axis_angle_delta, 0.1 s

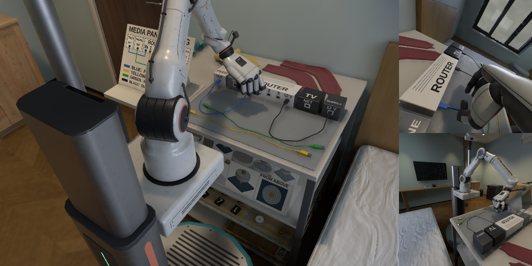R 625 36 68, 14 -6 -99, -14 -99 4, 10, tips 24 44 155, 25 89 157, 9 61 105, -14 57 94, -31 56 84. Base. Camera -374 -469 797, 59 48 -65, 58 -81 -8

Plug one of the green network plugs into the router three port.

position: -0.8 -1.4 0.0; rotation: 0.14 0.12 -0.98 3.6; gripper: 1.0; thumb: 0.0 0.0 0.0; index: 0.0 0.0 0.0; middle: 0.0 0.1 0.0; ring: 0.0 0.0 0.0; little: 0.0 0.0 0.0
base: 0.0 0.0 0.0
